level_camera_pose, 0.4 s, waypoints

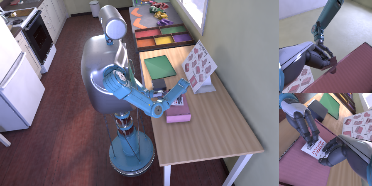R 203 1055 964, -4 97 -24, 14 24 96, 26, tips 15 26 125, 21 67 125, 4 67 125. L 136 1059 979, 81 46 -35, -43 89 18, 0, tips 15 -43 124, 21 -53 125, 5 -54 124. Base. Camera 1166, -6 70 71, 100 9 0
R551764491496597476514524596026t500500500i500500500m500500500 L534765495581546465457589518000t500500500i500500500m500500500 B500500500

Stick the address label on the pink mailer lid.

R550768491497597476514524596027i500500501 L534765495581547465457588519000t502488495i499510496m500505497
